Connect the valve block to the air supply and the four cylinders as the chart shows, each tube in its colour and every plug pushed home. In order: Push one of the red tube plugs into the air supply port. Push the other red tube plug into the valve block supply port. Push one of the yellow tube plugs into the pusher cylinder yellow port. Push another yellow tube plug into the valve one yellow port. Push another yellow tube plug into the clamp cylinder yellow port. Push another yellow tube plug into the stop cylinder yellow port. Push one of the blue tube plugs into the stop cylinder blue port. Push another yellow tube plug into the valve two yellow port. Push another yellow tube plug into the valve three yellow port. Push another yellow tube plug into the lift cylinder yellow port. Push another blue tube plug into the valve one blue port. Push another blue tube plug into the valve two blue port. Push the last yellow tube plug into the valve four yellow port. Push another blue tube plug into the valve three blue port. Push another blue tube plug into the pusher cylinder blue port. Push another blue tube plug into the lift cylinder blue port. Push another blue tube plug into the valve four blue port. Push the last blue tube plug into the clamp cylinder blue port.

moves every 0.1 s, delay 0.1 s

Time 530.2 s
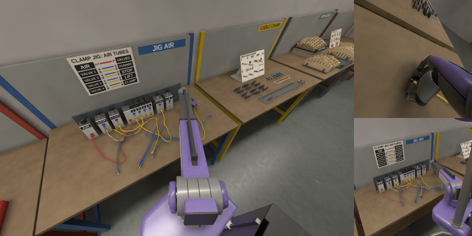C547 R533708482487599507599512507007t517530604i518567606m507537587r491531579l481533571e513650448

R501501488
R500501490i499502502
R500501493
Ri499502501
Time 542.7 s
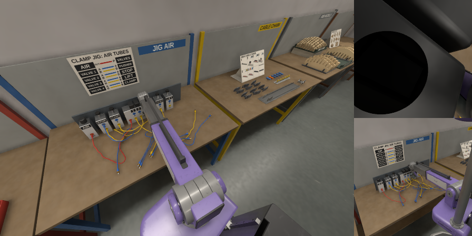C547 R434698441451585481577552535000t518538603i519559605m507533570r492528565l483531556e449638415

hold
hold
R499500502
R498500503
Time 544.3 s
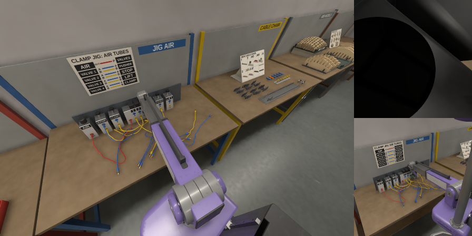C547 R433698442452585480579552533000t517543602i520551601m507533570r492528565l483531556e448637417

Rt502513492i503488491
R500498499t501505496i501496496m500500503r500500503l500500502
Rt500494501i499510502m500501510r500502510l500500507
Rt500486503i498516504m500502510r500502509l500501513
Rt499485503i498516504r500501506l500500508
Rt500490501i498510502m500501503r499502506l499501505
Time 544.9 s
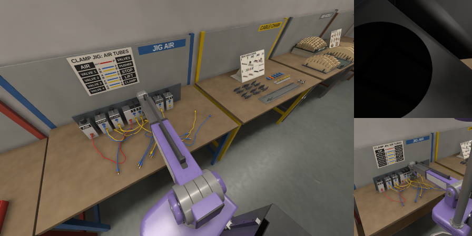C547 R433698442452585480579552533003t517532604i518565605m507534580r492530574l483531566e448637417

Rt500494501m500501503r499501503l500501502
Rt500498499m499502507l500501502
Rm499501503r500500501l500501503
Rm500501503l500500503
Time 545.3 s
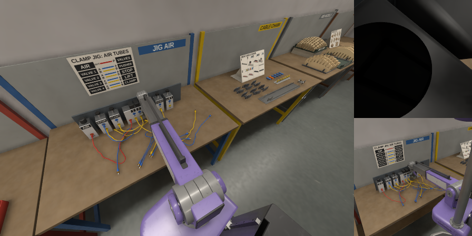C547 R433698442452585480579552533011t517527604i517569605m506536585r491531578l482532569e448637417

R501496499m500501502l500500502
R502489498
R504481495l500500501
R509473488501499497500
R513471482504498494500
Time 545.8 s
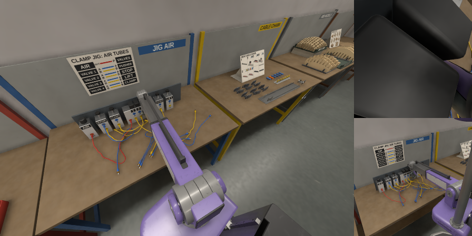C547 R434693441452585480579552533011t517527603i517569605m506536587r491531579l482532570e449632415

R516478478508497487500
R517489478511496482500
R518498479513496478500
R517502480514496479500
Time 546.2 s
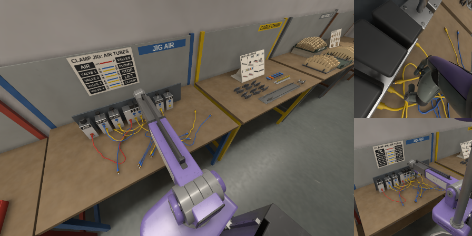C547 R440687434468594487585534541011t517527603i517569605m506536587r491531579l482532570e446629402

R516504483513496481500
R513505486511496484500
R510505489508497487500
R507503492506498491500
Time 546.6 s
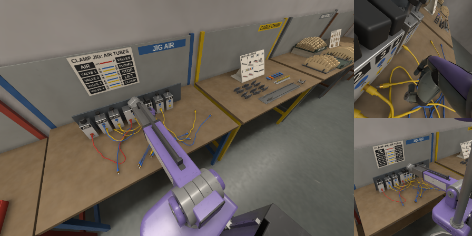C547 R447689428491600502587507549011t517527603i517569605m506536587r491531579l482532570e442634389

hold
R502501498
hold
hold
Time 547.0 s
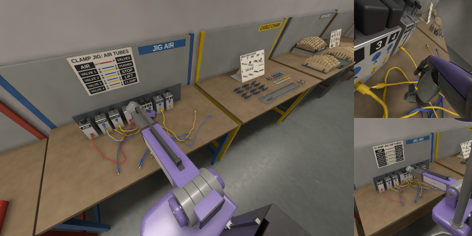C547 R448689427497600506587500550011t517527603i517569605m506536587r491531579l482532570e442636387

R502501500500495500500
R504503501501489500500
R506506501501482499500
R507508501501477499500
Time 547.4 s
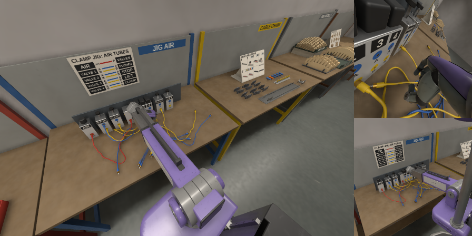C547 R449690427496600506582500557011t517527603i517569605m506536587r491531579l482532570e445637384

R508509501501473499500
R509510502501472499500
R508509502502474500500
R507507501502478500500
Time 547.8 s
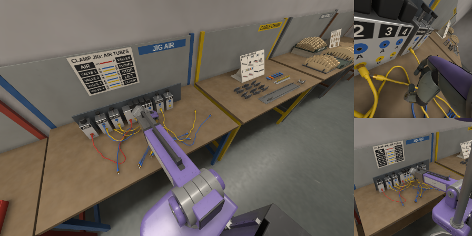C547 R451694428497600505559498581011t517527603i517569605m506536587r491531579l482532570e454641379

R505505500501483500500
R505503500501488500500
R503501501501493500500
hold
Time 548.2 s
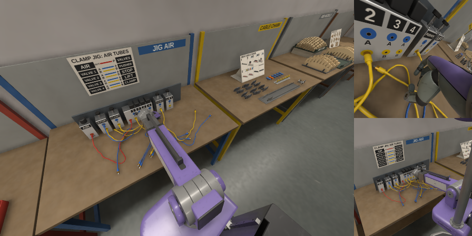C547 R453696429496600506540497591011t517527603i517569605m506536587r491531579l482532570e460642377

hold
hold
R499503500500499501500i500499500
R496509502499497501500t501503500i501496499m500499498r500500498l501500499
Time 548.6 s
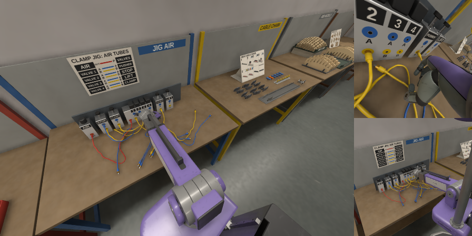C547 R453696429495600506539496592011t517527603i517569605m506536587r491531579l482532570e460643377

R493515505499495500500t501500500i500499500m500499500r500500499l500500501
R492519507500493500500t501504500i501497499m500499499r500500498l500500499
R492520506500493500500t500500501i500501500m500501501r500500499l500500501
R494519503m500501501r501500500
